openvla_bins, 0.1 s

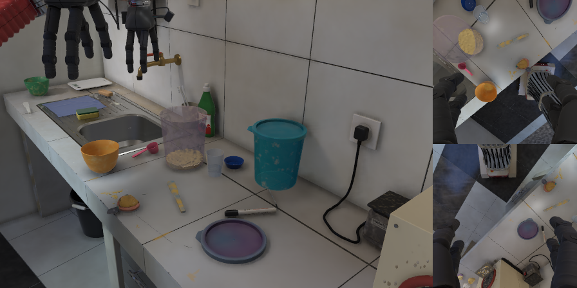R -232 -145 665, -1 91 42, 12 -42 90, 126, tips 18 -74 147, 18 74 147, -18 74 147, -18 -74 147. L -201 -229 1074, 1 91 42, -10 42 -90, 120, tips 18 68 147, 18 -68 147, -18 -68 147, -18 68 147. Camera 654, 1 -91 -42

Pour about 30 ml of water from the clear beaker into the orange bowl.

128 128 128 128 128 128 255 128 128 128 128 128 128 128 128 128 128 128 128 130 131 128 128 124 122 208 128 126 128 128 131 128 128 131 128 128 125 128
